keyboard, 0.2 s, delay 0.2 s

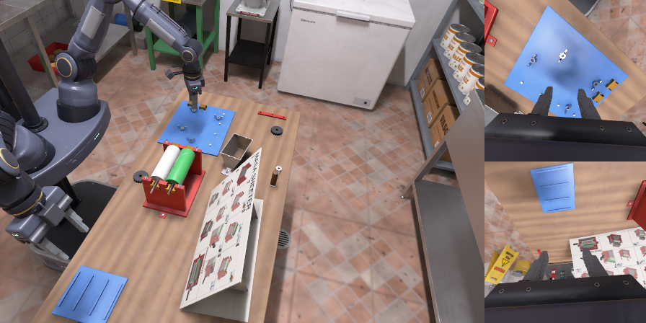R -319 657 340, 40 91 -12, 27 0 96, 61. L -134 801 1052, 0 100 0, -32 0 95, 44. Base. Camera 933, 6 73 68, 100 -8 0

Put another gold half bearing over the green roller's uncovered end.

L> d3 f3 w16 q8
